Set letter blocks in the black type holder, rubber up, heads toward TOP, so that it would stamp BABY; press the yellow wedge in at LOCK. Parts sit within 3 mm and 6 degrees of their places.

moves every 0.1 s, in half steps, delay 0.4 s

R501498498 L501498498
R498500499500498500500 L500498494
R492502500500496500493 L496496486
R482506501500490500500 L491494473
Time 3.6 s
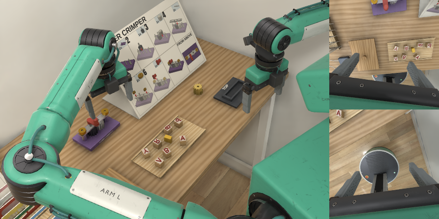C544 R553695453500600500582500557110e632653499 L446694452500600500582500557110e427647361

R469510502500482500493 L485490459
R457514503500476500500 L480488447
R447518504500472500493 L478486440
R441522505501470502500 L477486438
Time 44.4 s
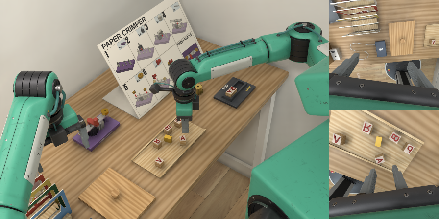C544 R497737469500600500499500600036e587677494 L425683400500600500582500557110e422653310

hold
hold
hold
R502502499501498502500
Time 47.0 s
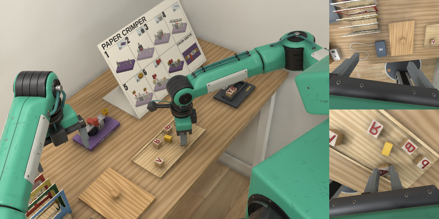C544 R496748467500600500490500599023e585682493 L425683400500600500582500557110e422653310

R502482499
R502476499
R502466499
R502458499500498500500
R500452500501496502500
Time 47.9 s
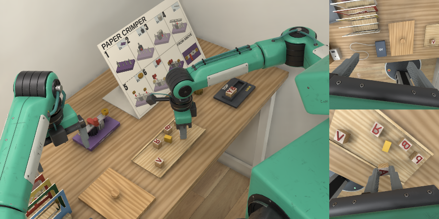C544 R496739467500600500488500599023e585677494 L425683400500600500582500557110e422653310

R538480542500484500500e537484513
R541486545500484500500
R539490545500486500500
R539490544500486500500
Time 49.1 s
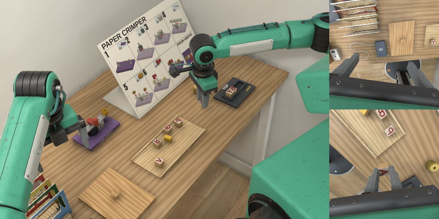C544 R515728491500600500459500591023e608671500 L425683400500600500582500557110e422652310

R541498545500486500500
R540498547500486500500
R538500548500486500500
R538500548500486500500
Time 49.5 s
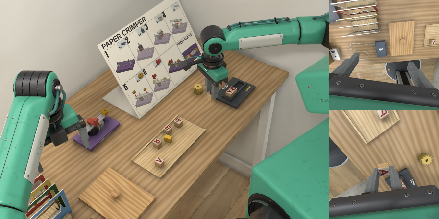C544 R524728501500600500450500586023e617670501 L425683400500600500582500557110e422652310

R537500544500486500500
R539500544502486499500
R540502541502486499500
R540504543500486500500
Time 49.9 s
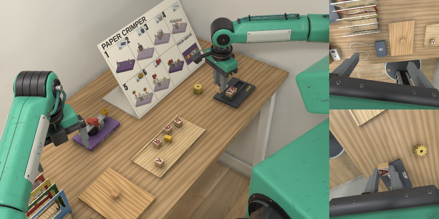C544 R531728511500600500441500581023e624670501 L425683400500600500582500557110e422652310

R539506544500486500500e524498498
R539508545500484500500
R536512542501484502500
R530524533501486502500
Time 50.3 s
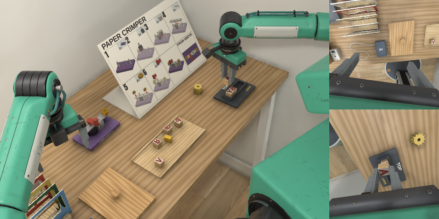C544 R539728520500600500433500574023e630671501 L425683400500600500582500557110e422652310

R520534522500486500500
R511538510502488499500
R504536501
R501532498500498500500
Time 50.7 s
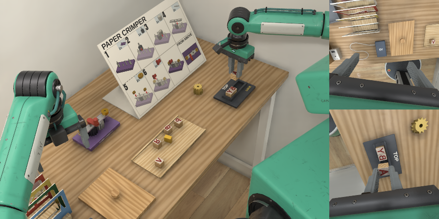C544 R546732529499600500425500566023e635672500 L425683400500600500582500557110e422652310

R501524498
R501518498
R502510499
hold
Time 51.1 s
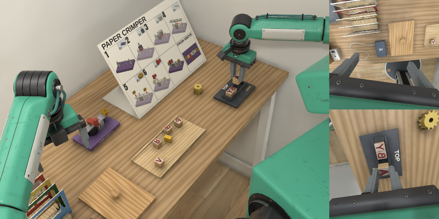C544 R547740531500600500421500562023e635675500 L425683400500600500582500557110e422652310

hold
R501498498
hold
hold
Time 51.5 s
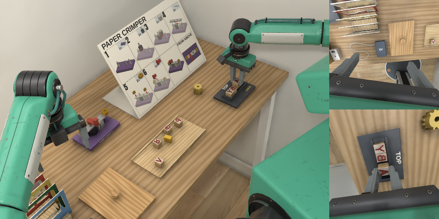C544 R547743530500600500421500562023e635677500 L425683400500600500582500557110e422652310

hold
R499500498500498500500
R499502498
R499504496
R499508496
R499508496
R501508496
R501508496e494498502
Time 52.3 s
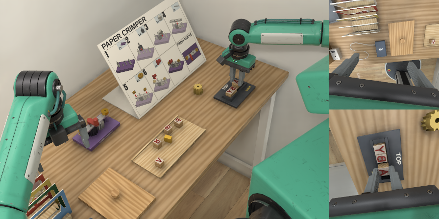C544 R547743530500600500421500561023e635677500 L425683400500600500582500557110e422652310

R501508498
R499504498
R499502498
R501504498
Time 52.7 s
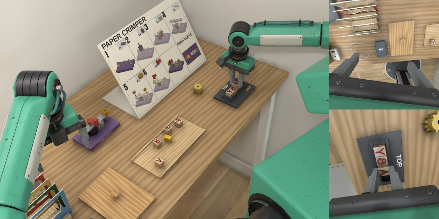C544 R547745530500600500421500561023e634678500 L425683400500600500582500557110e422653310

hold
R500502500
hold
hold
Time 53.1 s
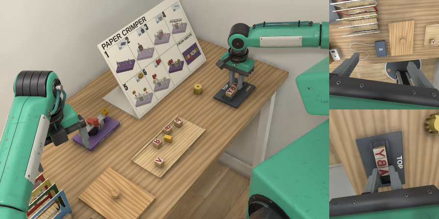C544 R546747529500600500421500561023e634678500 L425683400500600500582500557110e422653310

R502502499
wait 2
R502500499500500500514
R502498499500500500512
hold
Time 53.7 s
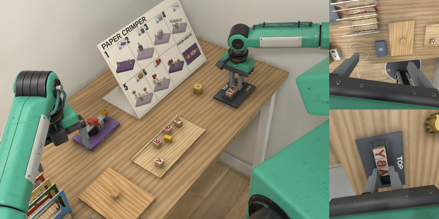C544 R546747529500600500421500561023e634678500 L425683400500600500582500557110e422653310

R501494498
hold
hold
hold
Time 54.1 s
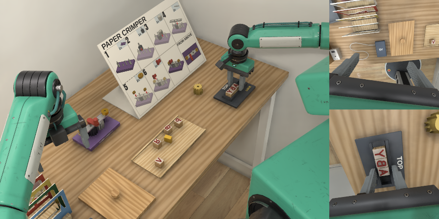C544 R546747530500600500421500561035e634678500 L425683400500600500582500557110e422653310

R502492499
R500484500
R499472498
R501462498
R501450498500504500500
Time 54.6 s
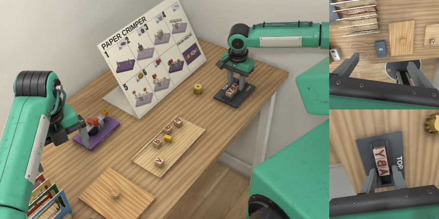C544 R546747529500600500421500561035e634678500 L425683400500600500582500557110e422653310

R499444496500508500500
R484448486500516500500
R470458473500526500500
R458470466500534500500e462488504
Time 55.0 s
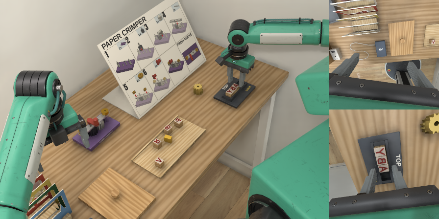C544 R546740529500600500421500561035e635675500 L425683400500600500582500557110e422653310

R455480464500536500500e460486505
R452490461500536500500 Le499498504
R450494460500536500500e453502502 Le499496504
R447490458500536500500e452502500
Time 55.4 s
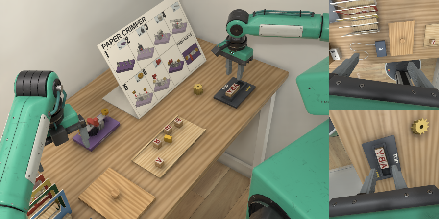C544 R542730526500600500431500572035e631672500 L425683400500600500582500557110e422653310

R451496457500536500500
R450492462501536502500
R450494462501536502500
R448496460500538500500
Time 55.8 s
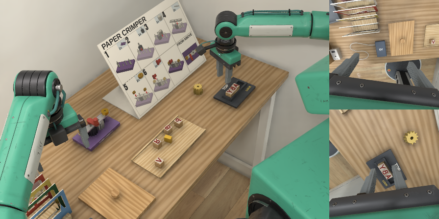C544 R531728518500600500452500588035e622670501 L425683400500600500582500557110e422652310

R445500459500538500500
R445500459500536500500
R449500458500536500500e444502490
R451502457500536500500e447498489
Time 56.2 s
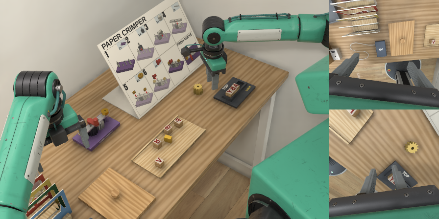C544 R520727510500600500477500597035e612670500 L425683400500600500582500557110e422652310

R451504457501536502500e445504488
R449506458501536502500e444506486
R448506460500536500500
R450508462500536500500
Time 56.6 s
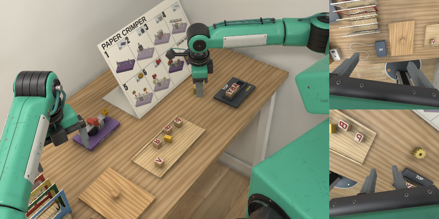C544 R508728501501600500504500600035e600670499 L425683400500600500582500557110e422652310

R450512460501536502500
R452516461501536502500
R455520464499534502500
R461528471501532502500
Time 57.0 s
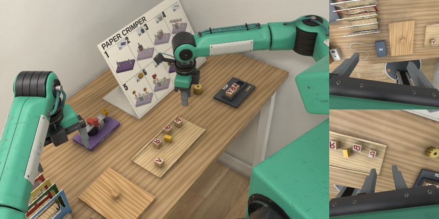C544 R497729492501600500530499595035e589672495 L425683400500600500582500557110e422653310

R467536476500528500500e457514478
R476538481500522500500e466514482
R486532487501514502500e482522488
R496526493501508502500e490522492
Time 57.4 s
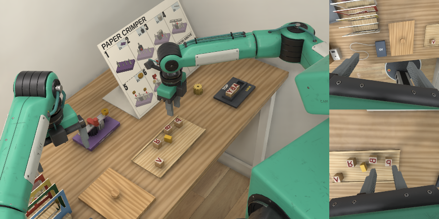C544 R487733485500600500554500584035e579675491 L425683400500600500582500557110e422652310

R501516498e493508496
R504506499500502500500e495504497
hold
hold
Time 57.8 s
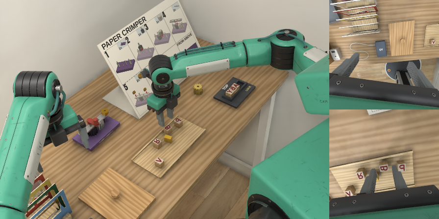C544 R482741481500600500565500576035e575679489 L424683400500600500582500557110e422652310

hold
R506502498
R506508500
R506512500
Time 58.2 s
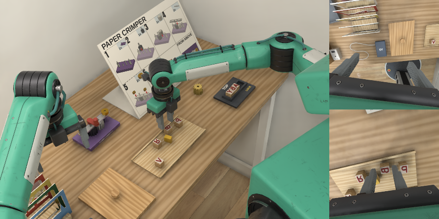C544 R482743481500600500567500575035e575679488 L425683400500600500582500557110e422652310

R506512498500500500497
R506512498
R506514498
R504512499
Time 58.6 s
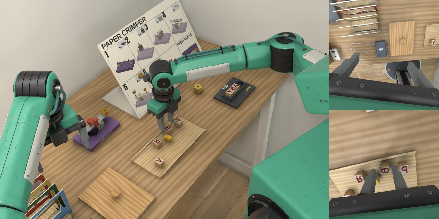C544 R482745481500600500566500575035e575680489 L425683400500600500582500557110e422652310

R504510499
hold
hold
R502498499501502502496
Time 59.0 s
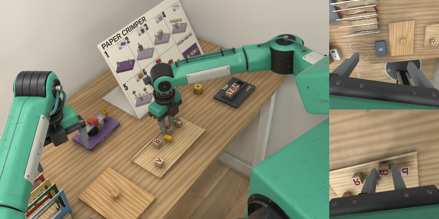C544 R483748481500600500566500575032e575681489 L425683400500600500582500557110e422652310

hold
R502498499500500500496
hold
R502498499500500500496
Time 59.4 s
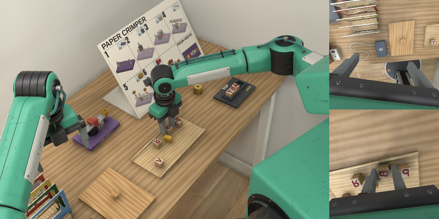C544 R483749481500600500567500574029e575682489 L425683400500600500582500557110e422652310

hold
R504498499500500500496
hold
hold
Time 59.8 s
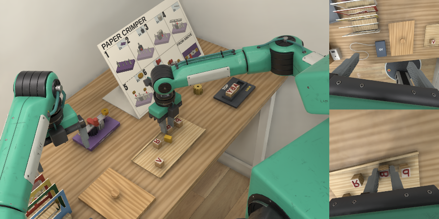C544 R483749481500600500567500574023e575682488 L425683400500600500582500557110e422652310

hold
R502494499
R502490499
R502482499
R504476499
R504468499
R502462499500502500500
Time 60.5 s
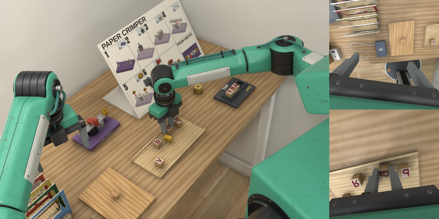C544 R483748481500600500567500574023e575682489 L425683400500600500582500557110e422652310

R502454499500504500500
R504450501500508500500e501474502
R515452510500514500500e512474507
R526458520500522500500e520480511
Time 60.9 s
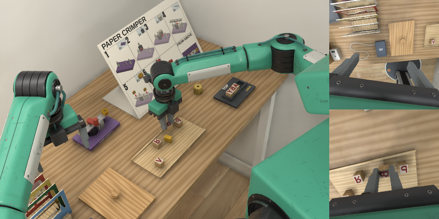C544 R483743481500600500567500574023e576679489 L425683400500600500582500557110e422652310

R538470527500526500500e533488516
R546480531500528500500e540490518
R548486533500528500500
R551490534500526500500
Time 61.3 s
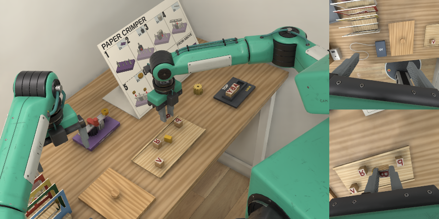C544 R484733482500600500573500569023e578674491 L424683400500600500582500557110e422652310

R549490535500526500500
R549490537500526500500
R547492537498526501500
R547494537500526500500
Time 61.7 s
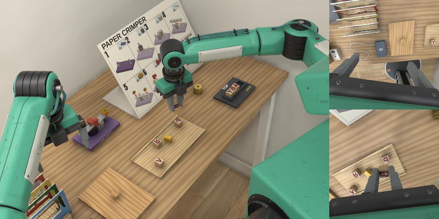C544 R493729489500600500585500552023e588672495 L425683400500600500582500557110e423653310

R547494537500526500500e540492510
R547492535500526500500
R547492535500526500500
R547496535500526500500
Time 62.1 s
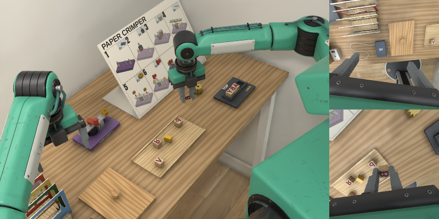C544 R503728497500600500594500535023e598672498 L425683400500600500582500557110e422653310

R549498537500526500500
R549498537500526500500
R549498535500526500500
R549500535500526500500
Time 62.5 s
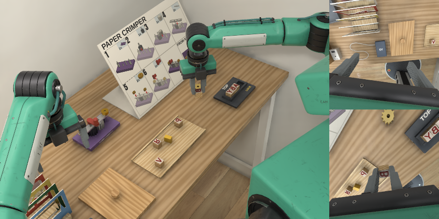C544 R512727505500600500599500517023e607671500 L425683400500600500582500557110e423653310

R551500534500526500500
R549502535500526500500e533498501
R551502536500526500500e537494500
R551500536500526500500
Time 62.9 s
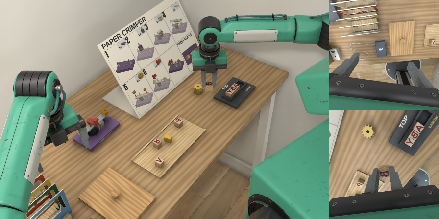C544 R522727512500600500600500498023e616672501 L425683400500600500582500557110e423653310

R549500535500526500500
R547502535500526500500
R547506535500526500500
R549508535500526500500
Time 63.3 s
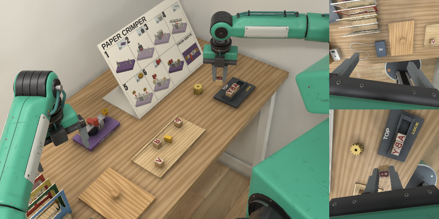C544 R533728520500600500598500478023e625671501 L425683400500600500582500557110e423653310

R549510535502528499500
R544514534502528499500
R534524526500524500500
R525532516500520500500e510510497
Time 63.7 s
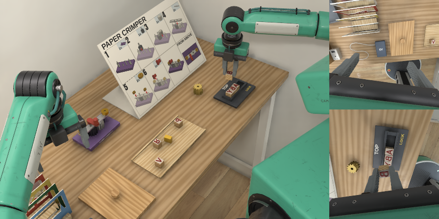C544 R542729528500600500592500460023e633672500 L425683400500600500582500557110e423652310

R514538507500514500500e502508499
R506536500500508500500
R501532498500504500500
R500522500
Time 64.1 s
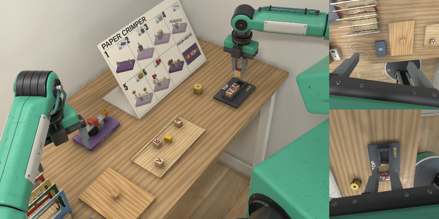C544 R550733534500600500583500444023e637674500 L425683400500600500582500557110e422652310

R500518500
R500510500
hold
hold
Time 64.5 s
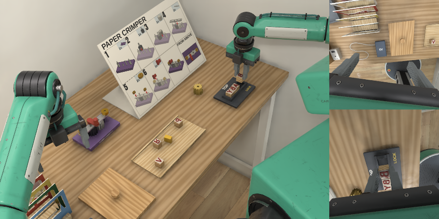C544 R551740535500600500579500439023e637676499 L425683400500600500582500557110e422653310

hold
R501500498500502500500
R499502496
R499504496500502500500
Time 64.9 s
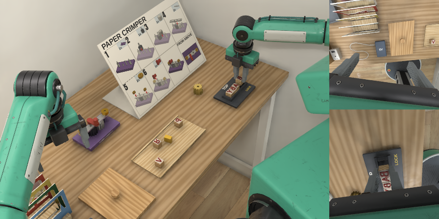C544 R551743535500600500579500439023e637677499 L425683400500600500582500557110e422653310

R499506496
R499508496
R499510496
R499508496
R499508496
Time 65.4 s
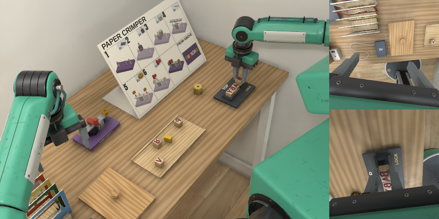C544 R551743534500600500578500438023e636677499 L425683400500600500582500557110e422653310

R499506496
R499504496
R499502496
R501502498
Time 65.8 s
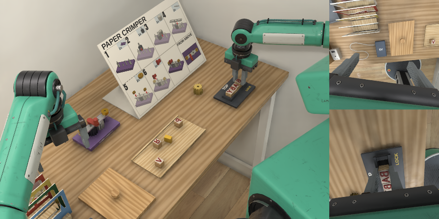C544 R550746534500600500578499438023e636678499 L425683400500600500582500557110e422653310

R501504498
hold
R502502499
hold
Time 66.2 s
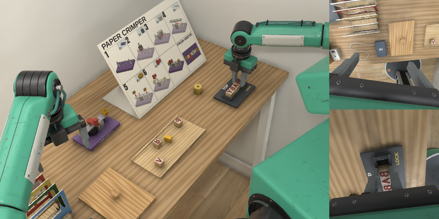C544 R550747533500600500578500438023e636679499 L425683400500600500582500557110e422653310

hold
R501500498500500500514
R501500498500500500513
R502496499
R504494499
R504494499
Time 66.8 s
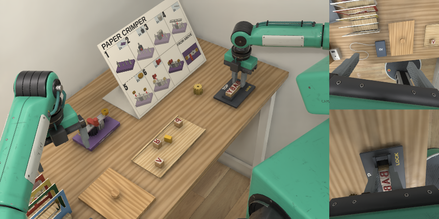C544 R550747533500600500578500438027e636679499 L425683400500600500582500557110e422653310

hold
hold
hold
hold
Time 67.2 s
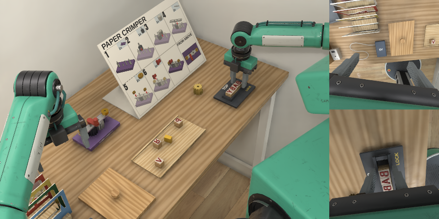C544 R550747533500600500578500438036e636679499 L425683400500600500582500557110e422653310

hold
R501492498
R499486498
R499472498
R499462498
R502450499500498500500
R499446496
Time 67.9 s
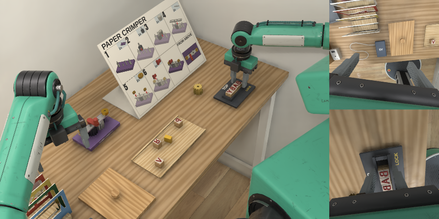C544 R550746533500600500578500438036e636679499 L425683400500600500582500557110e422653310

R483450484500496500500e485474504
R466460468500494500500e474480505 Le499498504
R455470456500494500500e468488504
R449478449500496500500 Le499494504
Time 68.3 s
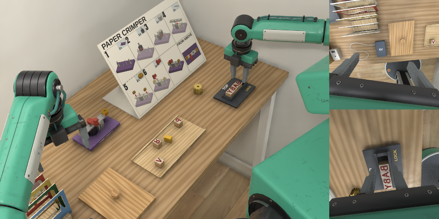C544 R550738533500600500579500439036e637675500 L425683400500600500582500557110e422653310

R449488447500496500500e457500503
R447486448500496500500
R450494445500496500500
R448490446500496500500
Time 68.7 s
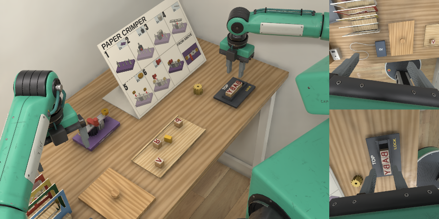C544 R542730526500600500581500442036e631671500 L425683400500600500582500557110e423653310

R447492448500496500500
R447494450500496500500
R449496449501496502500e449500497
R449498447501496502500e447498496
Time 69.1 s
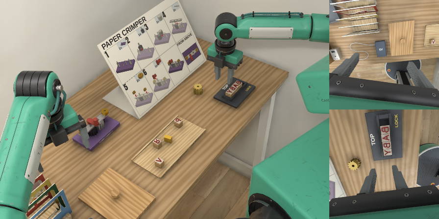C544 R531728515500600500583500444036e622672501 L425683400500600500582500557110e423652310

R449502447500496500500e447500494
R447504448498496501500e440506491
R446504446498496501500e439504489
R448504444500496500500
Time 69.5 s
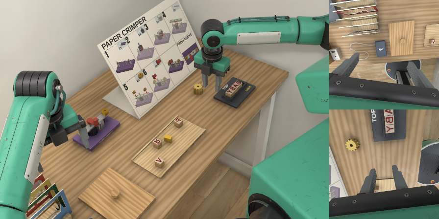C544 R519727505500600500584500446036e611671500 L425683400500600500582500557110e423652310

R448502446501496502500
R449504449501496502500
R449508449500496500500
R449510449500494500500
